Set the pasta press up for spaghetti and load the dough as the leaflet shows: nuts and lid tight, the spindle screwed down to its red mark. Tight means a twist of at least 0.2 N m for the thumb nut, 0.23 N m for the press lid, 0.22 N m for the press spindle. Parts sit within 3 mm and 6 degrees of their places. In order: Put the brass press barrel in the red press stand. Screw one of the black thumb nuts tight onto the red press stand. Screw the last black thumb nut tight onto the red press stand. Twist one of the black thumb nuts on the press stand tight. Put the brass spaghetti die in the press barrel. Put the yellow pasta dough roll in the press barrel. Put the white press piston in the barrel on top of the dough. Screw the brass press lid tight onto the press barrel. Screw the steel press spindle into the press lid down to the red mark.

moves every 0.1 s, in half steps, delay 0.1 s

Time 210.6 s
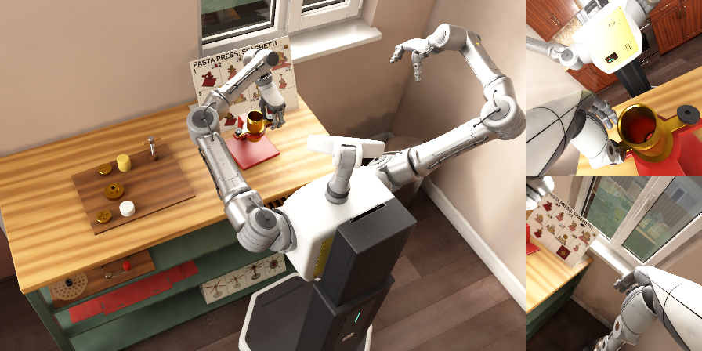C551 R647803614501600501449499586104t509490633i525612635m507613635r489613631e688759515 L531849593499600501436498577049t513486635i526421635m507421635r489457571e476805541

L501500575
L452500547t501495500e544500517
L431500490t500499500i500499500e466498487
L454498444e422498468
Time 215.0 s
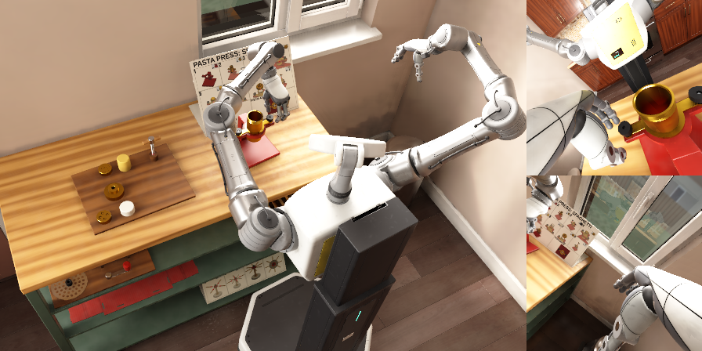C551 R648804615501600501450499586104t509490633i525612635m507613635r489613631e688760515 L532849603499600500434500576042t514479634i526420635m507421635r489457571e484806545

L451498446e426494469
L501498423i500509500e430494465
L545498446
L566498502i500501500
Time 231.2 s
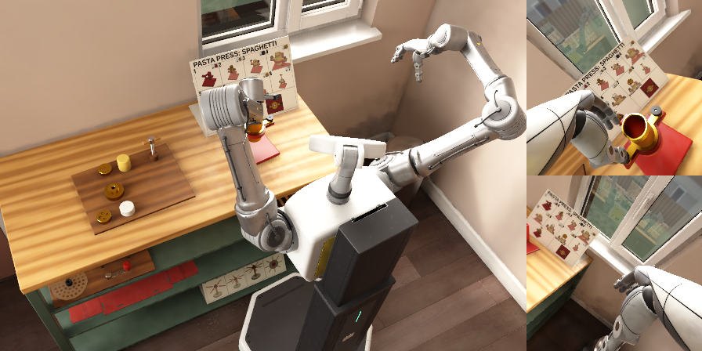C551 R647803615501600501449499586104t509490633i525612635m507613635r489613631e688759515 L505832584501600499529498404040t514478634i525421635m507422635r489456571e488733488

L481518481498398502500e499532562
L482524483498400502500e540520569
L486530486498414502500e561512564
L492534489498442502500
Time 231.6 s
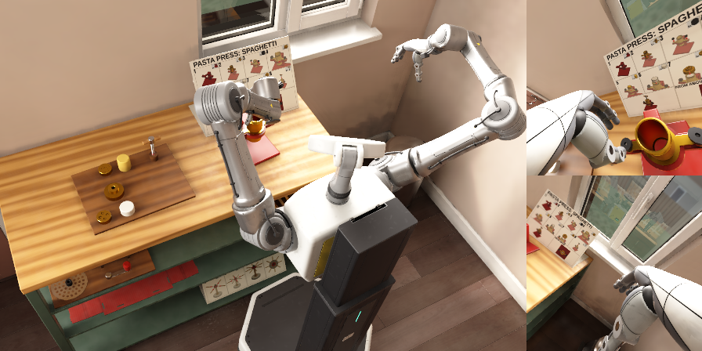C551 R647803615501600501449499586104t509490633i525612635m507613635r489613631e688759515 L500836581502600501589498455040t514478634i525421635m507422635r489456571e491739501

L495538491498470502500
L497538495498488502500
L497536495
L501534496
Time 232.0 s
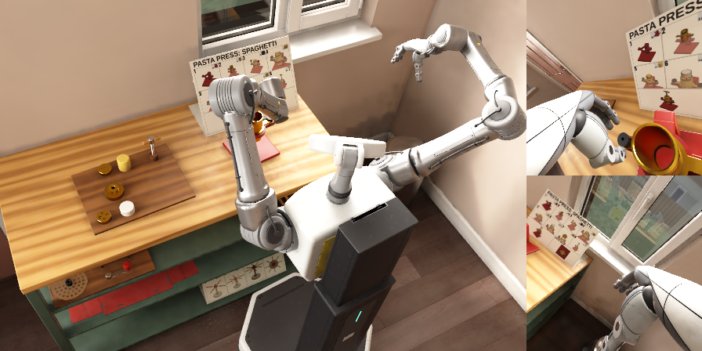C551 R647803615501600501449499586104t509490633i525612635m507613635r489613631e688759515 L499844580501600500597499475040t514478634i525421635m507422635r489456571e494742508

L501528496
L500514498
L498504498
hold
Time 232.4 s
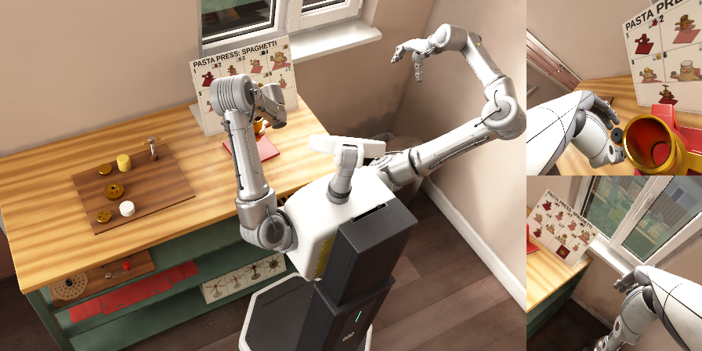C551 R647803615501600501449499586104t509490633i525612635m507613635r489613631e688759515 L499849580501600500597499475040t514478634i525421635m507422635r489456571e495743510

hold
hold
L500498500t501497500i500503500m500503500
Lt501493500i500506500m500506500
L500498500t502490500i500509500m500509500
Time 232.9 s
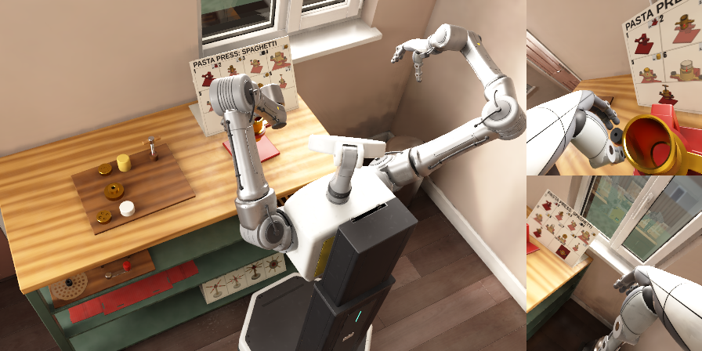C551 R647803615501600501449499586104t509490633i525612635m507613635r489613631e688759515 L499849580501600500597499475037t514476634i525423635m507423635r489456571e495744510

Lt502489500i500510500m500510500
Lt502490500i500511500m500511500
Lt500498499i500500499m500500499
Lt501486495i499503498m500505497r500500498
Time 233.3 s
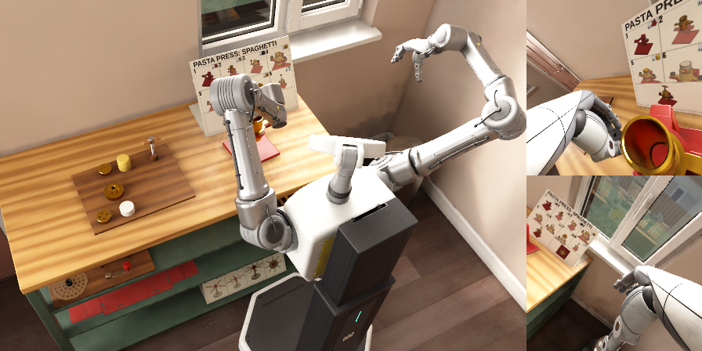C551 R647803615501600501449499586104t509490633i525612635m507613635r489613631e688759515 L499849580501600500597499475019t515468635i525433636m507432636r489456571e495744510

Lt503474489i498509495m499510493r500500497
Lt503469487i498512495m499513493r500500497
L498498498500504500500t503471488m499513494r500500497
L496496497500524500500t503470488i498514496m500515494r500500497
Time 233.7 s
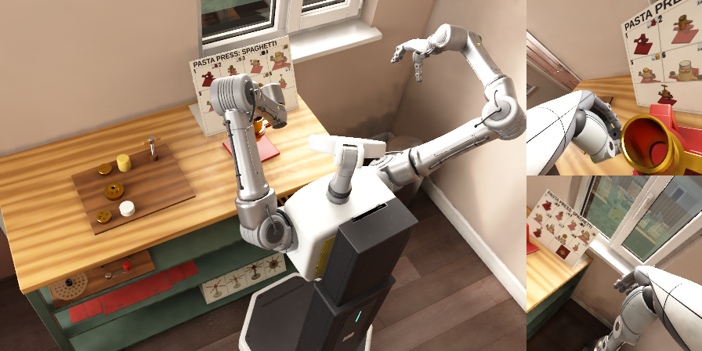C551 R647803615501600501450499586104t509490633i525612635m507613635r489613631e688759515 L499849580501600500597499475017t516466633i525434634m506432634r489456568e495744510

L496496497500548500500t503470488r500500497e467494475
L496498497502558500500t503470488r500499497
L498498500502556500500t503469487r500499497
L498498500500538498500t503469487r500499497
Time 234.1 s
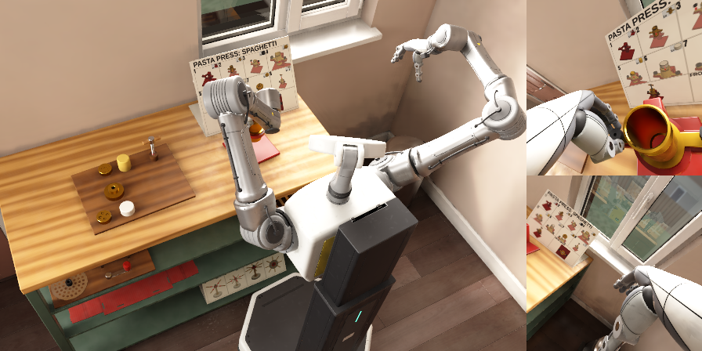C551 R647803615501600501449499586104t509490633i525612635m507613635r489613631e688759515 L499849580500600499586499449017t516466634i525433635m507433634r489456565e489743506

L496498497500518498500t503469487i499511495r500499497
Lt503469487i499510496m499515493
Lt503469487r500499498
Lt502469487r500499499
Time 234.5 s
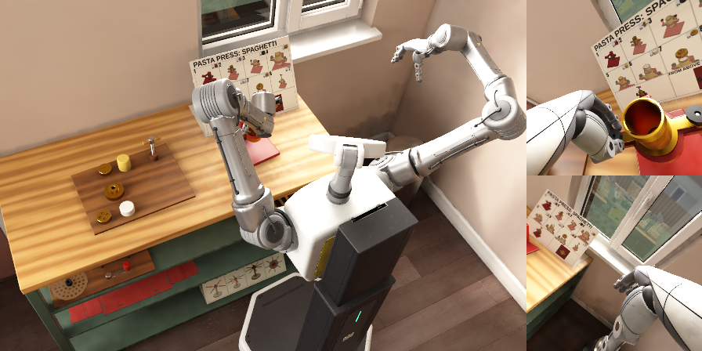C551 R648803615501600501450499586104t509490633i525612635m507613635r489613631e688760515 L500849581501600499576499435016t516466634i525436634m507432635r489454561e484743504

Lt502469487
Lt501476491i499507497m500512495
Lt500492498i500502500m500504499
L495496495t500501500i500499500m500499500
hold
L495496495500500500500i500499500m500499500
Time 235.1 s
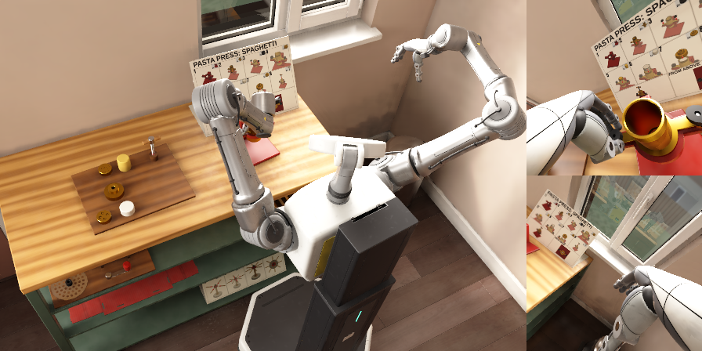C551 R647803615501600501449499586104t509490633i525612635m507613635r489613631e688759515 L499849581501600499576499435020t515469634i526435634m506431635r489453560e483743503

L498494498500496500500t500499500i500499500m500499500
L500490498500492500500t500501499i500497500m500497500
L500478498500492500500t499505499i500492500m500493500r500502503
L498464498t499509499i500488500m500490500r500503507
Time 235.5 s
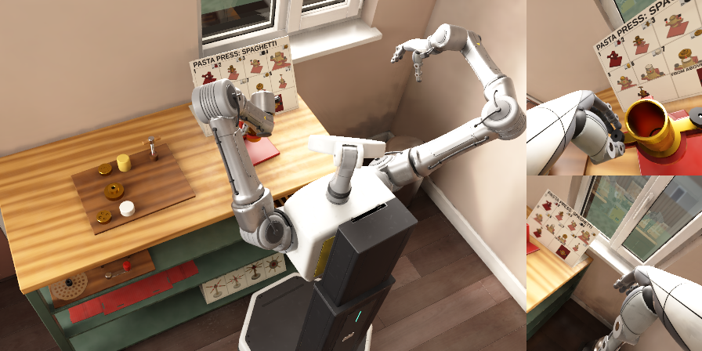C551 R647803615501600501449499586104t509490633i525612635m507613635r489613631e688760515 L499848581501600499578499437023t515471634i526433634m506430635r489453560e484743503

L498450498t498511500i500487501m501489500r500502508e510482475
L499442496t498510501i500487501m501489501r500501506e509480469
L487450494t498510501i500488501m500489501r500500504e494486471
L467464491t498510500i500489500m500489500r500500503e461504474
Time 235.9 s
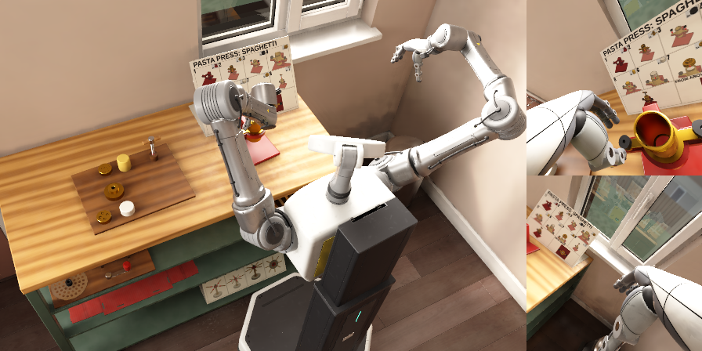C551 R647803615501600501449499586104t509490633i525612635m507613635r489613631e688760515 L499837581501600500579499439052t513483634i526416635m507415636r489456569e485738496

L431484486r500500502e428520471
L400500479i500496500
L385512474e401540457
L381518472e394554454
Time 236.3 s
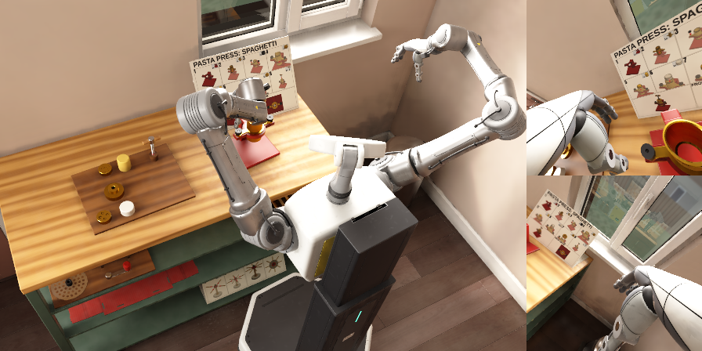C551 R647803615501600501449499586104t509490633i525612635m507613635r489613631e688760515 L483835578501600499579499439069t512491634i526407635m507406635r489456571e467744488

L379522474e394566452
L380524476500502500500e401574449
L381526474e415572447
L381526472e431564445
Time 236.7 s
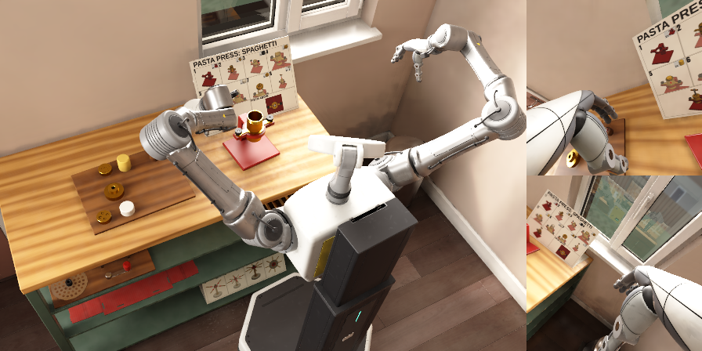C551 R647803615501600501449499586104t509490633i525612635m507613635r489613631e689760515 L457840573502600499578498438069t512492634i526406636m507406635r489456571e446759476

L381528472e437566446
L379528474502500502500
L381532474
L385536474
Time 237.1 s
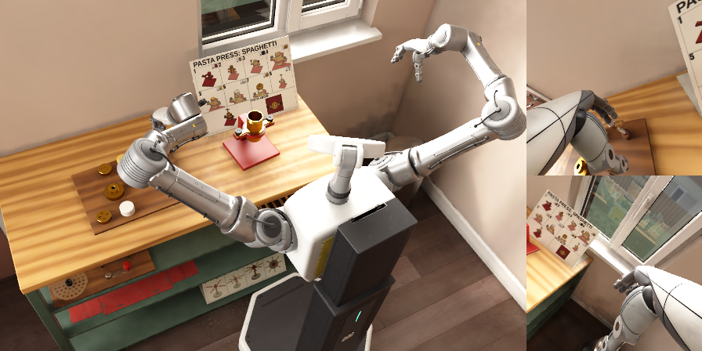C551 R647803615501600501449499586104t509490633i525612635m507613635r489613631e689760515 L435845568501600499578498438069t512492634i526406636m507406635r489456571e437769468

L385536474e469554467
L385536474e472550471
L385538474502500500500e481538481
L385542474e485532492
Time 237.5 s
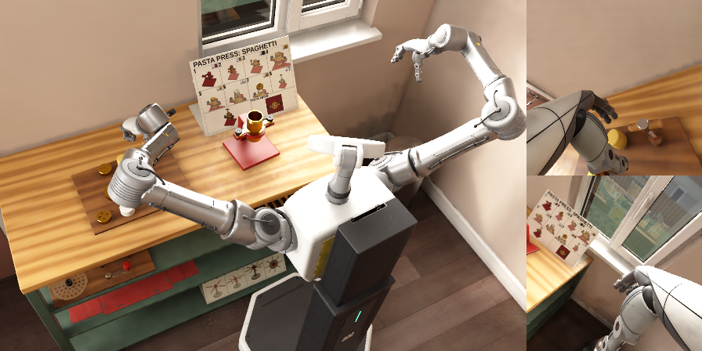C551 R647803615501600501449499586104t509490633i525612635m507613635r489613631e689760515 L410853563501600499578498438069t512492634i526406636m507406635r489456571e431779460

L388546477e486534500
L398548481e487532508
L423546486
L453540491
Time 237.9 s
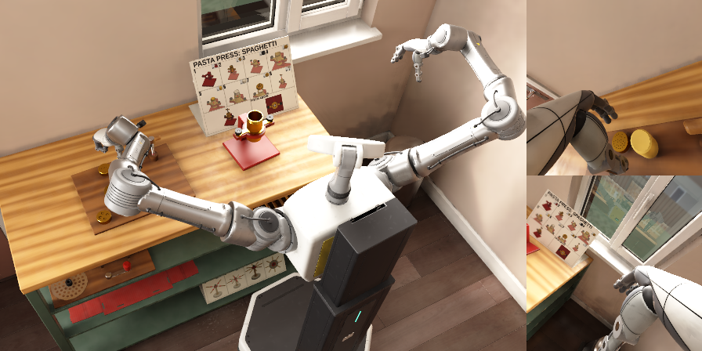C551 R647803615501600501450499586104t509490633i525612635m507613635r489613631e689760515 L383864558502600499578498438069t512492634i526406636m507406635r489456571e427787460

L481524495e491526503
L496508499e492522499
L500498500
hold
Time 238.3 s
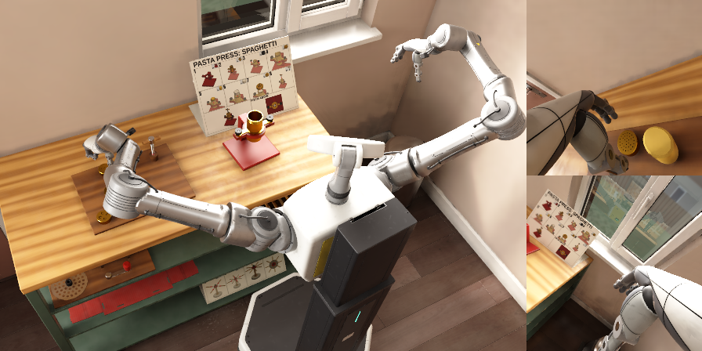C551 R647803615501600501449499586104t509490633i525612635m507613635r489613631e688760515 L379869557501600499578499438069t512492634i526406636m507406635r489456571e426790460

hold
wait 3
L502498500
hold
hold
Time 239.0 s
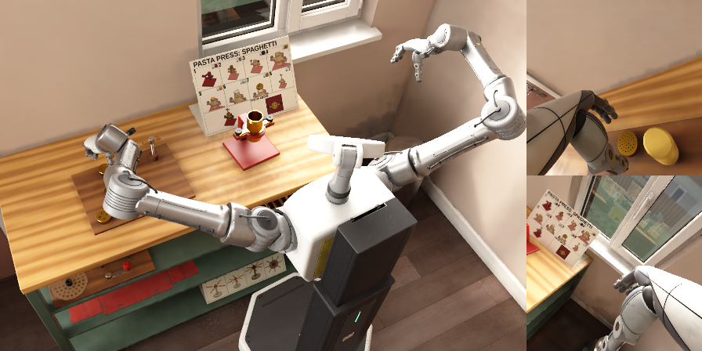C551 R647803615501600501449499586104t509490633i525612635m507613635r489613631e689760515 L379869558501600499578499438069t512492634i526406636m507406635r489456571e426791460

L502498498
hold
L500502498
L500526498
L498550498
L498554498
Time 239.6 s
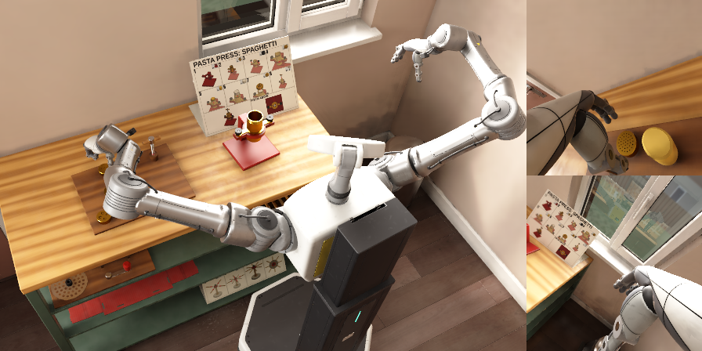C551 R647803615501600501449499586104t509490633i525612635m507613635r489613631e689760515 L379871558501600499578499438069t512492634i526406636m507406635r489456571e426792460

L500544498
L502524498
L502508498
hold
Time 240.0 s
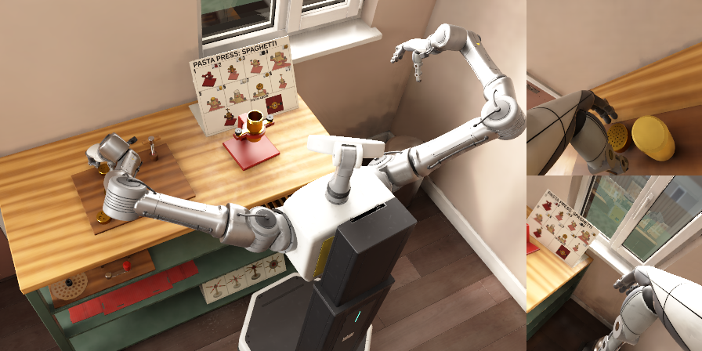C551 R647803615501600501449499586104t509490633i525612635m507613635r489613631e689760515 L379881558501600499578499438069t512492634i526406636m507406635r489456571e424796462

hold
hold
Lt501495500i500503500m500503500
Lt501492500i500507500m500507500
Lt502489500i500509500m500510500
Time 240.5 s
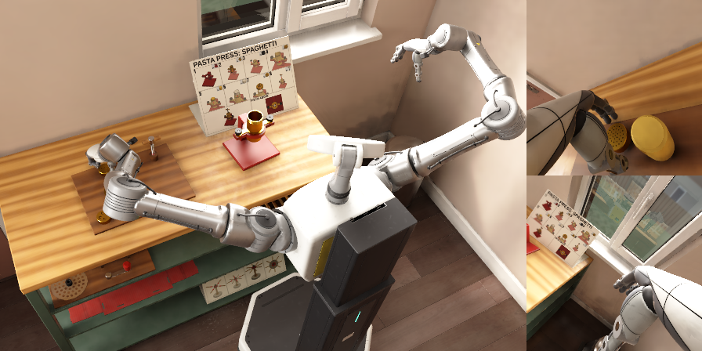C551 R647803615501600501449499586104t509490633i525612635m507613635r489613631e689760515 L379881558501600499578499438065t512489634i526408636m507408635r489456571e424796462

L500498498t502489500i500510500m500511500
Lt502490500i500511500m500511500
Lt501496501i500511500m500507500
Lt500494499i500502499m500503499r500500499
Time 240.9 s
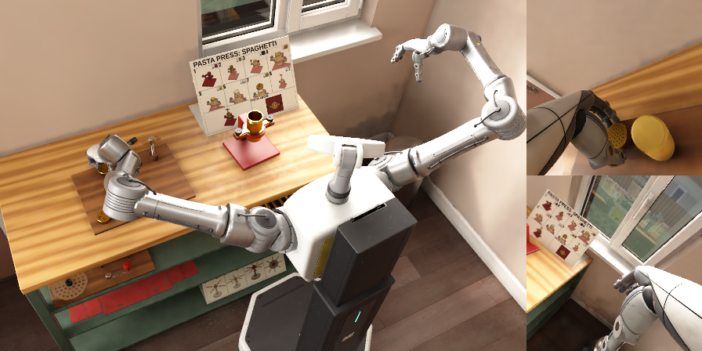C551 R647803615501600501449499586104t509490633i525612635m507613635r489613631e689760515 L379881558501600500578499438044t514480634i526421636m507419636r489456571e424796462

Lt501480495i499506498m500508497r500500497
Lt503467490i498511497m499513495
Lt503469491i498513497m499514495r500500497
L500496498t503467490i498518496m500519494r500500497
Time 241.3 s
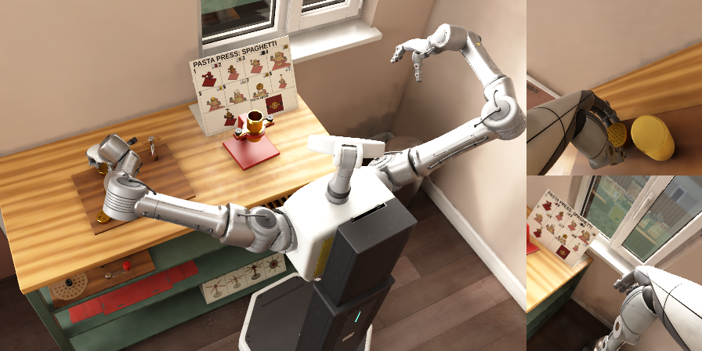C551 R647803615501600501449499586104t509490633i525612635m507613635r489613631e689760515 L379881558501600499578499438041t514477634i526420635m506419635r489456568e424796462

L500494498t503468490m500519494r500500497
L502474498t503467490r500499497
L504444499t503467489i498516496r500499497e509472495
L510416501500504500500t503466489r500499497
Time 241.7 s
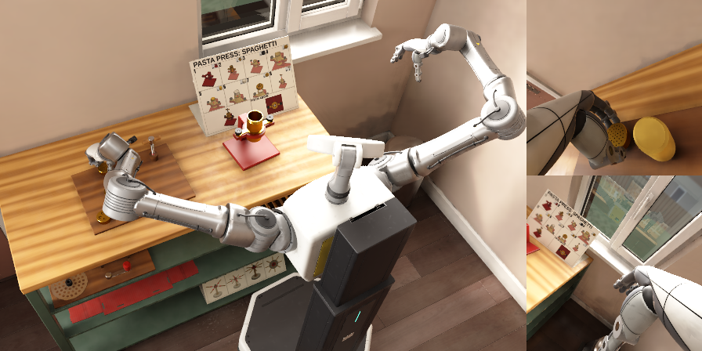C551 R647803615501600501449499586104t509490633i525612635m507613635r489613631e689760515 L379878557501600499578499438041t514478634i526421635m506420635r489456564e424796461

L521394505500508500500t503466489r500499497
L537386508500510500500t503467489
L551390510500514500500t503467489r500499498e517456484
L565400514498516500500t503467489r500499499e516458488
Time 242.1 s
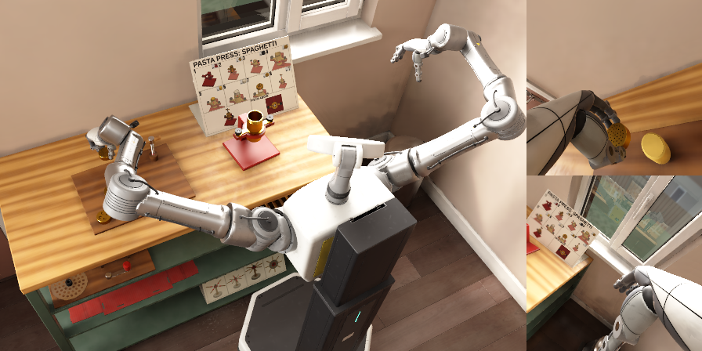C551 R647803615501600501450499586104t509490633i525612635m507613635r489613631e688760515 L384857559501600500574499433041t514477634i526421635m506420635r489455561e427787457

L577408516498518500500t503467489e515464492
L588420517498520500500t503467489e515468496
L596430521500520500500t503467489e514470500
L602436523500520500500t502467489e513470506
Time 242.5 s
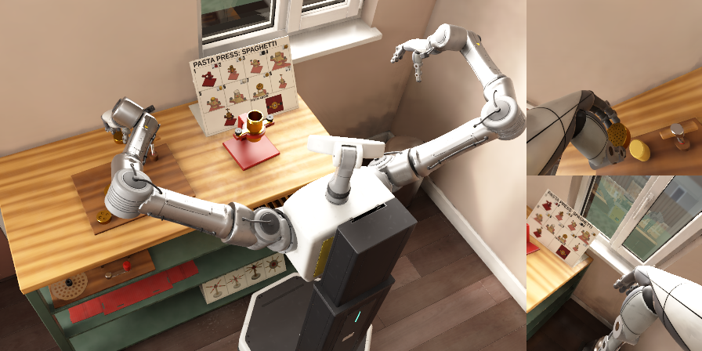C551 R647803615501600501449499586104t509490633i525612635m507613635r489613631e688760515 L401839562500600499565499424041t514477634i526421635m506420635r489454560e430780454

L606444522498522498500t502467490e514472512
L610454525498522498500t502467490e514474514
L612460525500522498500t502467489e515474522
L612464525500522500500t502467489e516472527
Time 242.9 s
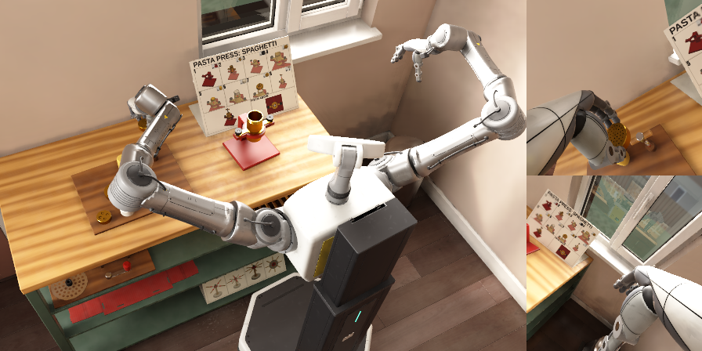C551 R647803615501600501449499586104t509490633i525612635m507613635r489613631e688760515 L423829568500600499553499415041t514477634i526421635m506420635r489454560e433774455

L614470525500522500500t502467489e518472531
L614476525500522498500t502467489e517474535
L615478526500522498500t502467489e518474539
L614482525500522498500t502467489e522476544
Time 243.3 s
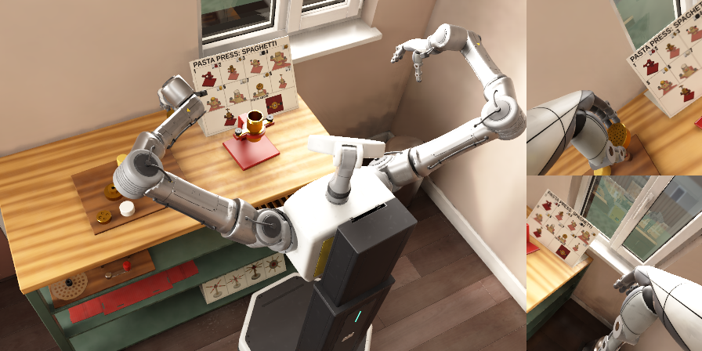C551 R647803615501600501450499586104t509490633i525612635m507613635r489613631e688760515 L447823574500600499538499408040t514477634i526421635m506420635r489454560e437768461

L614484525500522498500t502467489e523476548
L614488523500520500500t502467490e524476552
L614492523500520500500t502467490e528476555
L612498525500520498500t502467489e531480559
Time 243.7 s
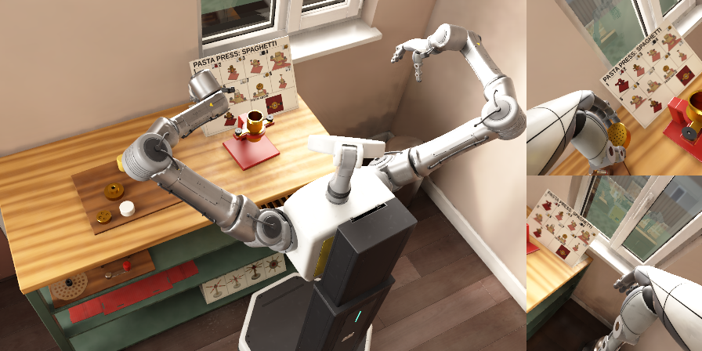C551 R647803615501600501449499586104t509490633i525612635m507613635r489613631e688760515 L475821580499600499522499402040t514477634i526421635m506420635r489454560e443761473

L612502525500518498500t502467489e535482562
L612506525500516498500t502467489e537484566
L612510523500516498500t502467489e540486567
L604516522500512498500t502467489e540490567
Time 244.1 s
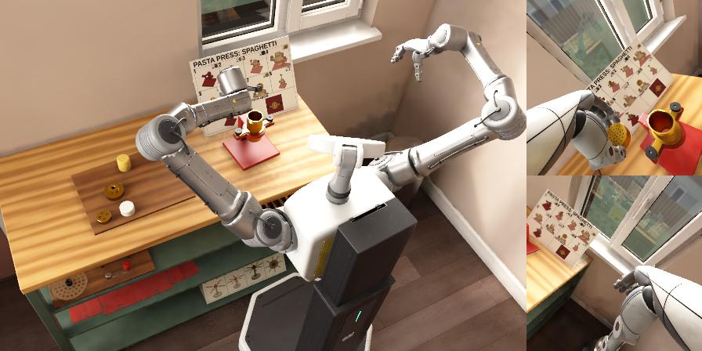C551 R647803615501600501450499586104t509490633i525612635m507613635r489613631e688760515 L496822586500600498511499401040t514477634i526421635m506420635r489454560e449758483

L594520520502508500500t502467489e541496565
L569524514t502467489e532500553
L536528505t502467490e515508533
L510522500t502467490e502510516
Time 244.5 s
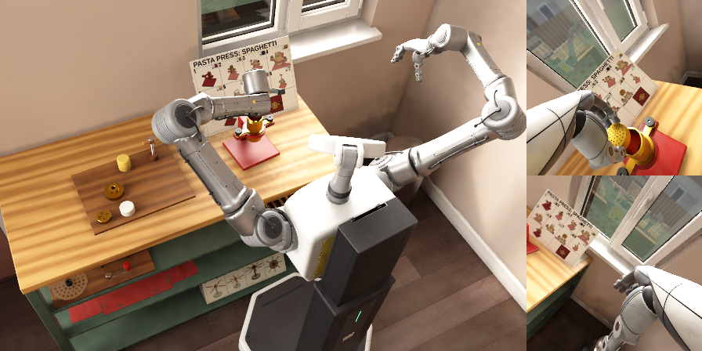C551 R648803615501600501449499586104t509490633i525612635m507613635r489613631e688760515 L514828590499600499506499400040t514477634i526421635m506420635r489454560e458757496

Lt502467489e499508508
L499500496500500498500t502467489
Lt502467489
Lt502467490
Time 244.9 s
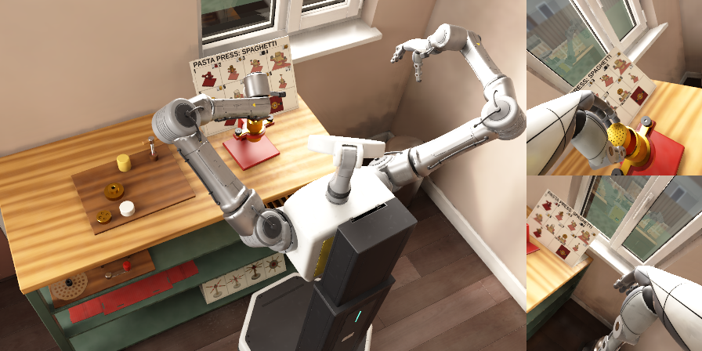C551 R647803615501600501450499586104t509490633i525612635m507613635r489613631e688760515 L514830590500600499506499400040t514477634i526421635m506420635r489454560e458758498

L500496498t502467490
Lt502467489
Lt502467489
Lt502467489
L497496495t502467490i497517496
Lt501467490
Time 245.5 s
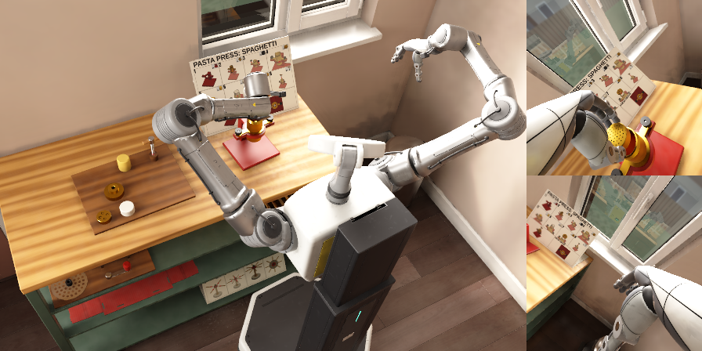C551 R647803615501600501449499586104t509490633i525612635m507613635r489613631e688760515 L514830590500600499506499400040t514477634i526421635m506420635r489454560e458758498

Lt501467489
L499498496t501467489m501518494
Lt501467489
Lt501467489
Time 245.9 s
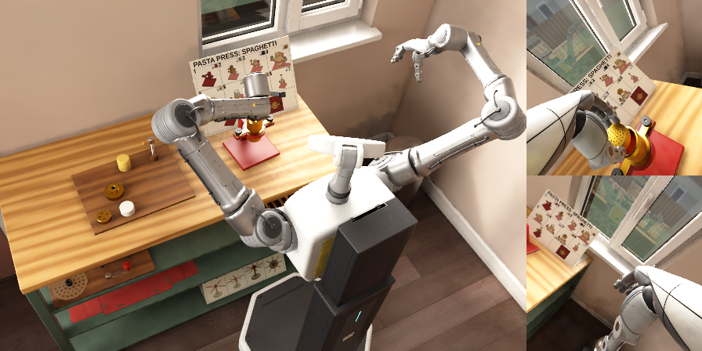C551 R647803615501600501449499586104t509490633i525612635m507613635r489613631e688760515 L514830590500600499506499400041t514477634i526421635m507420635r489454560e457758498

L501502496t501467489
L503508494t501467489
L503512494t501467489i497516496
L503510496500496500500t501467489
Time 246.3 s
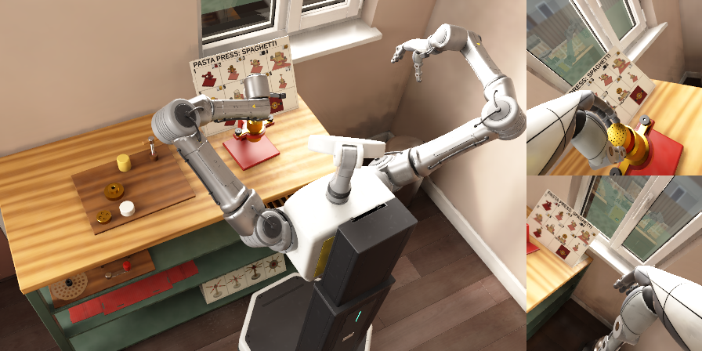C551 R647803615501600501449499586104t509490633i525612635m507613635r489613631e688760515 L514832589500600499506499400041t514477634i526421635m507420635r489454560e457759499

L501508496500472500500t501467489
L501506496500446500500t501467489e544478527
L502504498502432500500t501467489
L502504498502430502500t501467489
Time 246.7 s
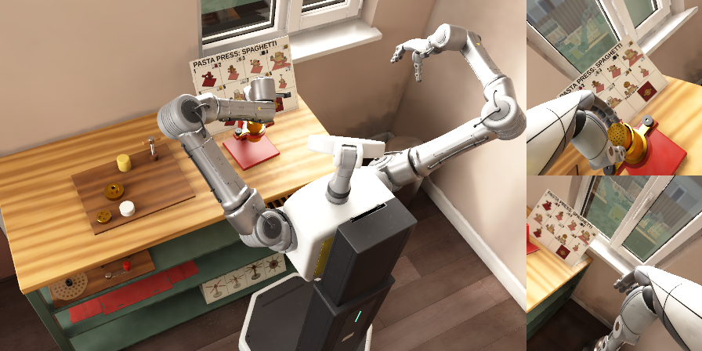C551 R647803615501600501450499586104t509490633i525612635m507613635r489613631e688760515 L514834589501600499532498405041t514477634i526421635m507420635r489454560e461757502

L500504498500432502500t501467489e573474539
L499504496500436502500t501467489
L501502496500458502500t501467490
Lt501467490
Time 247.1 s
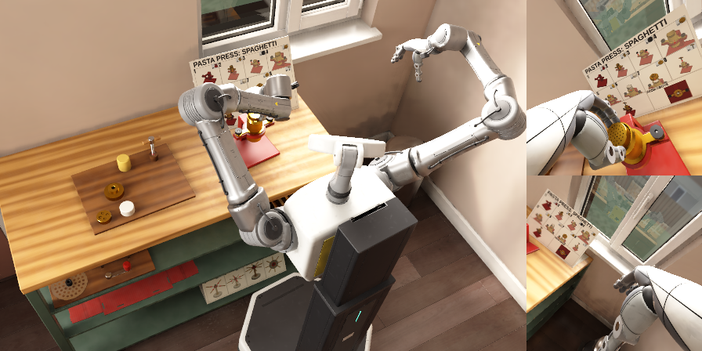C551 R647803615501600501449499586104t509490633i525612635m507613635r489613631e688759515 L514836589501600499571499430036t515474633i526423635m508421635r489454560e475752509

L499498496500496500500t501469490i498518496m499519494
Lt501468490
Lt501467490
Lt501467490
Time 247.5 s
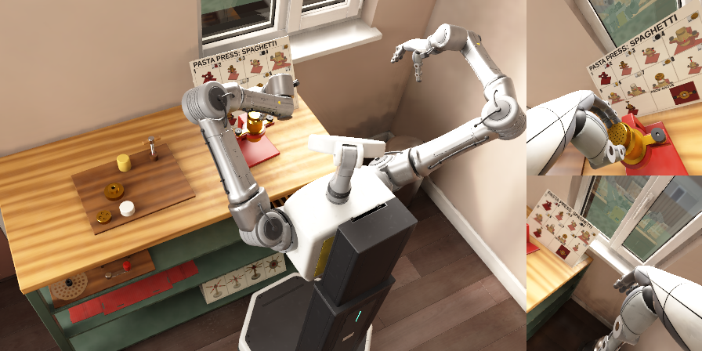C551 R647803615501600501449499586104t509490633i525612635m507613635r489613631e688759515 L514836589501600500574499433038t514476634i527423635m507421635r489454560e477752510

L501500496t501474493i497513497m499515496
Lt500491498i499505499m500505499
Lt500499500i500501500m501500500
Lt500499500i501500500m501500500
Lt500499500i499500500m501500500
